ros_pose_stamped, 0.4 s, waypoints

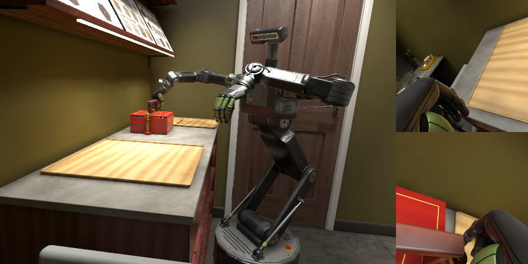R 476 -519 986, 0 0 -100, 55 -83 0, 22, tips 15 21 124, 15 73 126, 6 43 74, -10 40 66, -21 39 59. L 503 293 1048, 20 5 -98, -95 -23 -21, 24, tips 15 -27 124, 21 -66 125, 4 -67 126, -12 -66 122, -27 -69 109. Base. Camera 1006 1049 1196, -46 -86 -22, -89 46 4
right_pose: {position: {x: 0.4765, y: -0.5194, z: 0.9860}, orientation: {x: -0.957, y: -0.289, z: -0.001, w: 0.000}}
right_gripper: {position: 0.0219}
right_thumb: {thumb_x: 0.0154, thumb_y: 0.0213, thumb_z: 0.1245}
right_index: {index_x: 0.0151, index_y: 0.0728, index_z: 0.1258}
right_middle: {middle_x: 0.0064, middle_y: 0.0434, middle_z: 0.0741}
right_ring: {ring_x: -0.0100, ring_y: 0.0402, ring_z: 0.0659}
right_little: {little_x: -0.0213, little_y: 0.0391, little_z: 0.0592}
left_pose: {position: {x: 0.5028, y: 0.2935, z: 1.0479}, orientation: {x: -0.780, y: 0.617, z: -0.064, w: 0.083}}
left_gripper: {position: 0.0245}
left_thumb: {thumb_x: 0.0150, thumb_y: -0.0270, thumb_z: 0.1242}
left_index: {index_x: 0.0210, index_y: -0.0663, index_z: 0.1253}
left_middle: {middle_x: 0.0036, middle_y: -0.0665, middle_z: 0.1256}
left_ring: {ring_x: -0.0122, ring_y: -0.0663, ring_z: 0.1216}
left_little: {little_x: -0.0273, little_y: -0.0687, little_z: 0.1091}
base: {forward: 0.0000, left: 0.0000, turn_left: 0.000}

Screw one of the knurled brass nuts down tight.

right_pose: {position: {x: 0.4764, y: -0.5188, z: 0.9865}, orientation: {x: -0.969, y: -0.246, z: 0.000, w: 0.001}}
right_gripper: {position: 0.0217}
right_thumb: {thumb_x: 0.0158, thumb_y: 0.0214, thumb_z: 0.1244}
right_index: {index_x: 0.0151, index_y: 0.0730, index_z: 0.1256}
right_middle: {middle_x: 0.0064, middle_y: 0.0435, middle_z: 0.0743}
right_ring: {ring_x: -0.0100, ring_y: 0.0402, ring_z: 0.0655}
right_little: {little_x: -0.0211, little_y: 0.0391, little_z: 0.0592}
left_pose: {position: {x: 0.5028, y: 0.2934, z: 1.0481}, orientation: {x: -0.780, y: 0.617, z: -0.064, w: 0.083}}
left_gripper: {position: 0.0246}
left_thumb: {thumb_x: 0.0150, thumb_y: -0.0267, thumb_z: 0.1244}
left_index: {index_x: 0.0210, index_y: -0.0661, index_z: 0.1253}
left_ring: {ring_x: -0.0122, ring_y: -0.0665, ring_z: 0.1217}
left_little: {little_x: -0.0274, little_y: -0.0688, little_z: 0.1092}
base: {forward: 0.0001, left: 0.0000, turn_left: 0.000}
